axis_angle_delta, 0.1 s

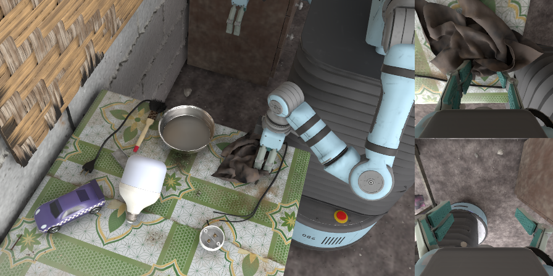R 454 -213 -11, 0 0 -100, 0 -100 0, 120. L 232 307 19, 1 -1 -100, 0 -100 1, 55. Camera 243 949 949, 13 -56 -82, -95 -32 7

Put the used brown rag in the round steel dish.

right position: 0.0 0.1 0.0; rotation: -0.97 0.02 0.23 0.1
left position: 0.1 2.5 -0.4; rotation: -0.70 0.52 0.49 0.4; gripper: 5.5
